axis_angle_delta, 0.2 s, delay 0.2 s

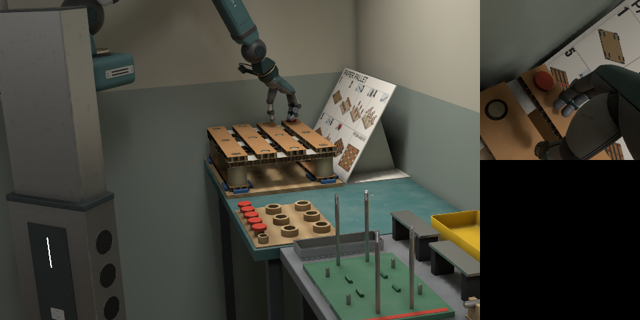R 576 -304 131, -8 5 -100, 84 -53 -9, 48, tips 15 16 124, 21 80 126, 4 79 126. Base. Camera -1341 -1272 563, 83 49 -25, 49 -87 -6

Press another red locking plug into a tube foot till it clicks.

position: -12.1 -4.5 0.1; rotation: -0.04 -0.07 -1.00 11.1; gripper: 4.7; thumb: 0.0 0.0 0.0; index: 0.0 -0.2 -0.1; middle: 0.0 -0.1 -0.1
